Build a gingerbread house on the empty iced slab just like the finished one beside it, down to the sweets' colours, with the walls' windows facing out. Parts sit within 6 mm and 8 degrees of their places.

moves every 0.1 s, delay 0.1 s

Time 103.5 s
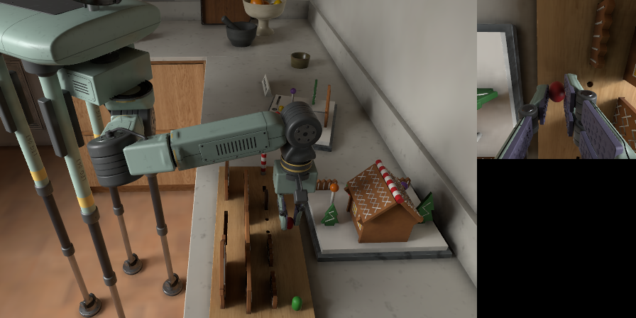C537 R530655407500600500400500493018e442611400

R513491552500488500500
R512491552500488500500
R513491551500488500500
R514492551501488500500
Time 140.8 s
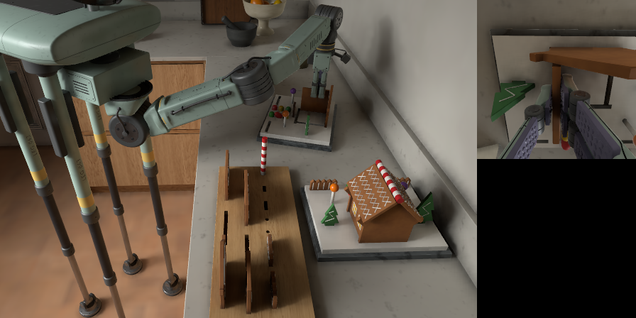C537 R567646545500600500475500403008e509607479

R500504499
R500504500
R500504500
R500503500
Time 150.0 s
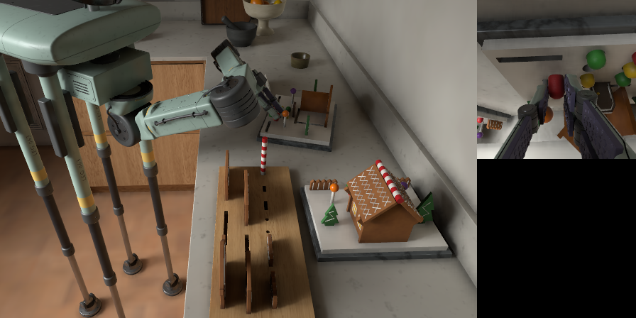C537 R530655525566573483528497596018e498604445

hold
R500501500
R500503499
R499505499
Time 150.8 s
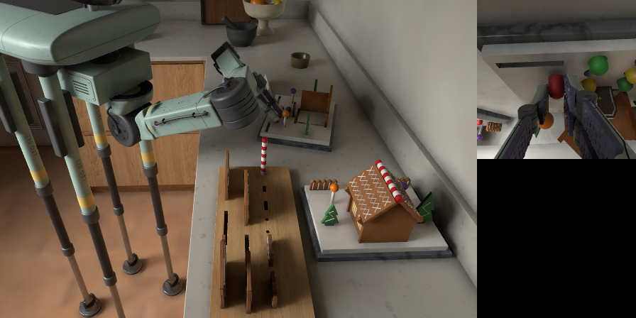C537 R530657525566573483528497596018e499605445

hold
R500500500
hold
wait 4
R500500500500500500515
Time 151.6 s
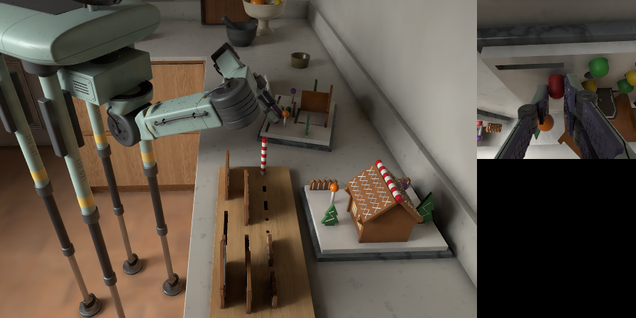C537 R530657525566574484528497596018e499605445

R500500500500500500510
hold
hold
hold
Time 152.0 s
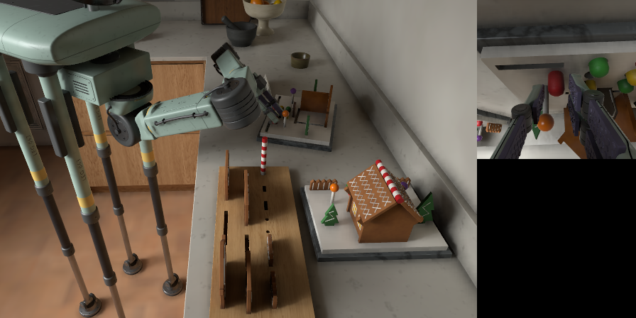C537 R530657525566574484528497596028e499605445

R500499500501500503500
R500498500502500508500
R501497500503499513500
R501497500504499516500
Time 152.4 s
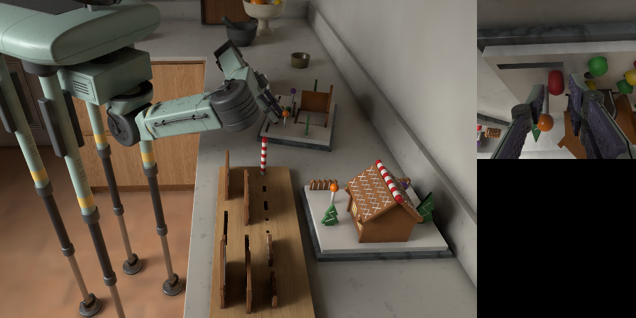C537 R530656525560579485528497596028e499606444

R501497500504499517500
R501498500504499518500
R501499500504499518500
R501501500505499518500
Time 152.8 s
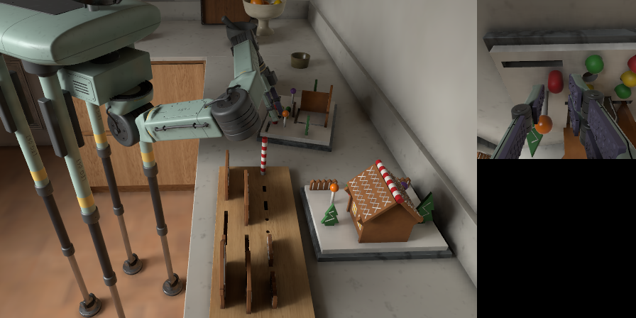C537 R530655525538592491527499596028e499610441

R501502500504499517500e503510499
R501502500504499518500e501502500
R501502500504499517500
R502502500504499516500
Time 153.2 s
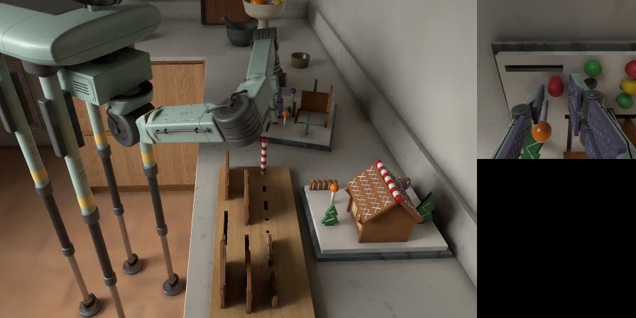C537 R530656525513599497526500597028e500614441

R501503500503500511500
R500502500501500505500
R500500500500500501500
hold
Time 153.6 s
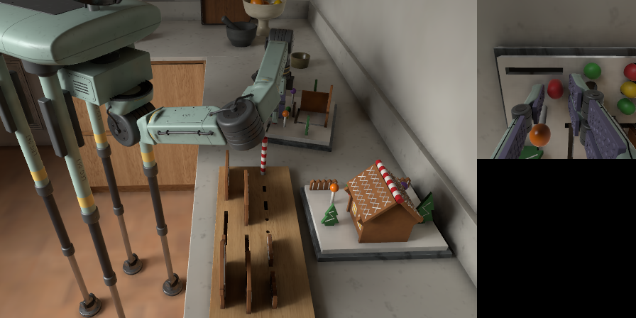C537 R531657525500600500525500597028e502617442

R500500500500500500486
hold
hold
hold
hold
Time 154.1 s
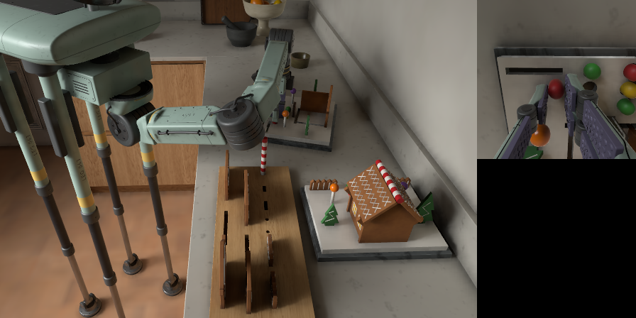C537 R531657525500600500525500597018e502617442

hold
R500500500500500500495
R500497500
R500493500
R501492503
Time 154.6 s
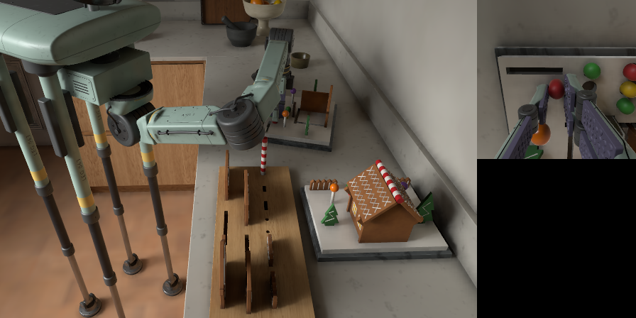C537 R531656525500600500525500597018e502617442

R503494506
R505497512
R507499517
R507500518
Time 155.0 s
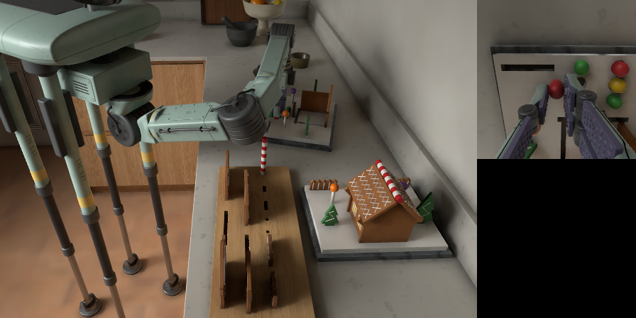C537 R532654528500600500525500597018e503615445

R506501517
R505502512
R503503507
R501504504
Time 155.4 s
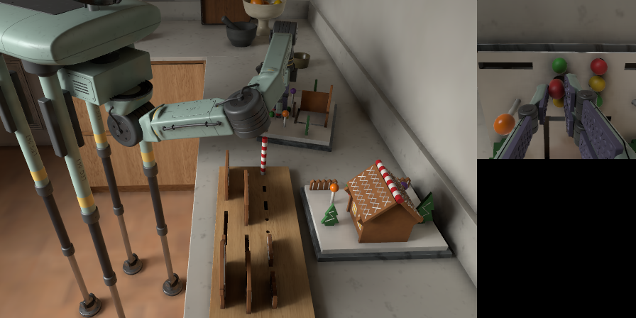C537 R534654534500600500525500597018e506615451

R500504502
R500503500
hold
hold
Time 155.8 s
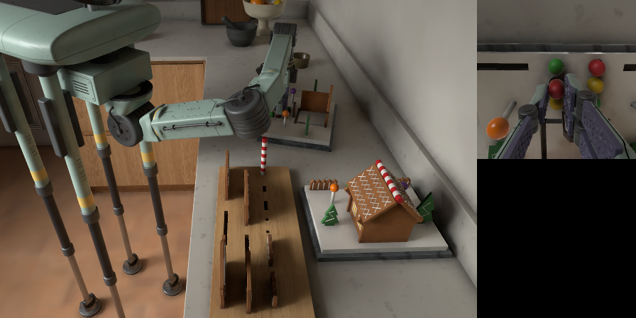C537 R535656535500600500525500597018e506615452

hold
R500501500
R500502500
R500503500501500501500
R500504501
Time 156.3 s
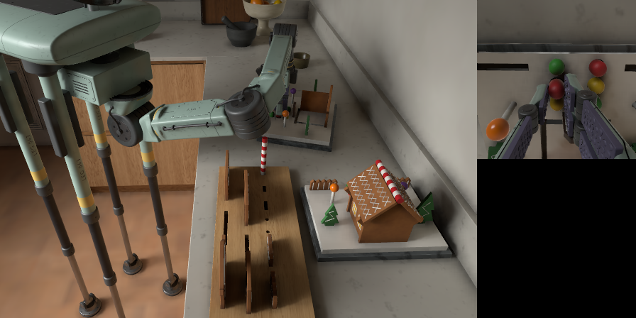C537 R535656535500600500525500597018e506616452

R500504501
R500504500
R501504500
R501505500
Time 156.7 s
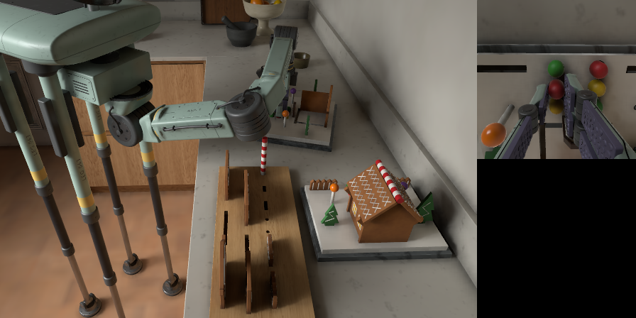C537 R535658535499600501525499597018e506617451

R500504500
hold
R500501499
hold
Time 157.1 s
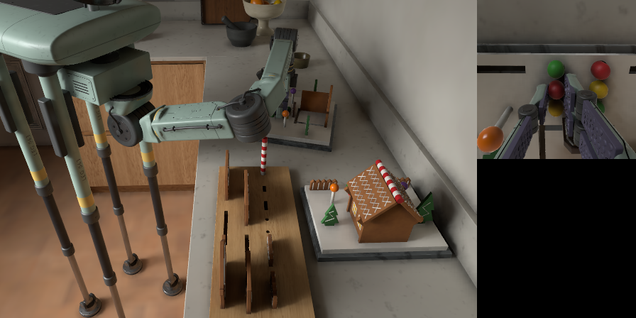C537 R535659535499600501525499597018e506618451

hold
hold
R500500500499500500514
R500500500499500500508
hold
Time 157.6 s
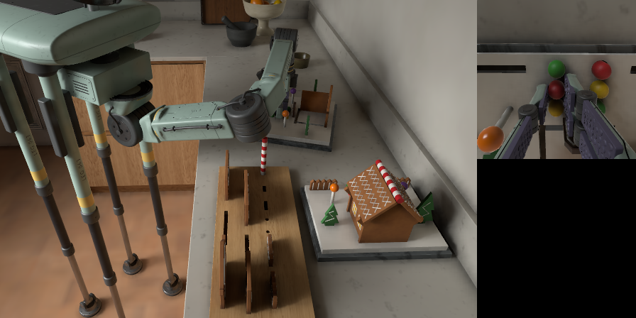C537 R535659535499600500525500597019e506618451

hold
hold
hold
R499489500
R499476498
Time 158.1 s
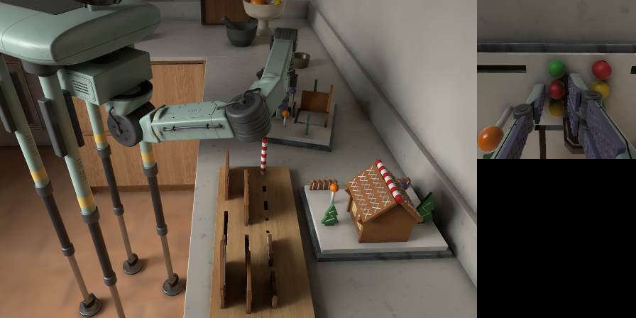C537 R535659535499600500525500597026e506618451

R499462494501502500500
R498454488500504500500
R496453478500507500500
R493458468500509500500
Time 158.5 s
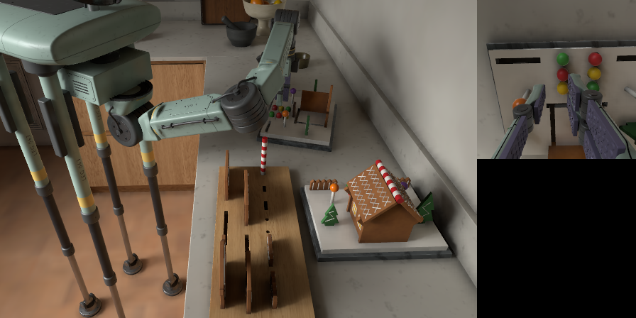C537 R534643531499600501529500596026e504611451

R492467458500511500500
R491478453499512501500
R491487450499512501500
R491492446499512500500
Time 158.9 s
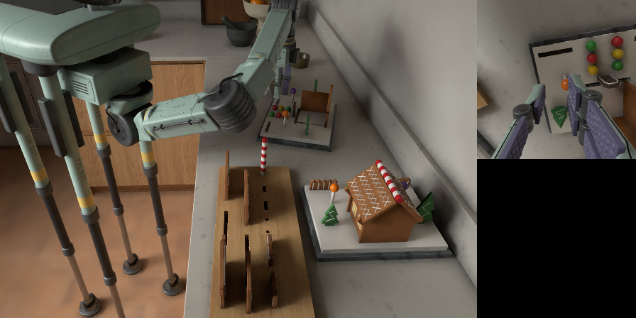C537 R531630514499600501544500590026e496605440

R490497444500512500500e466500460
R489499444500512501500e457491462
R489501445499512501500e457492466
R490501445499512500500e461501469
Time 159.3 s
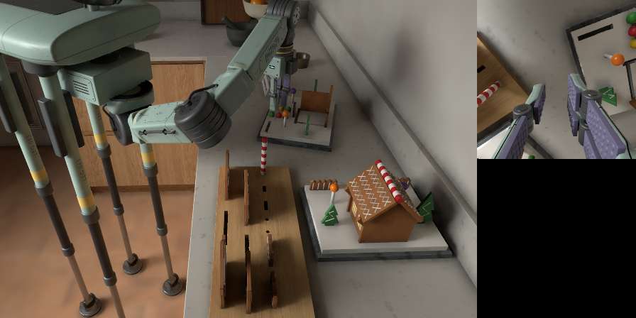C537 R527629490500600501559499581026e482604424

R491502445500511500500e463506472
R491502446500511501500e456496477
R490501446499512501500e456493481
R490500447499512500500e462500483
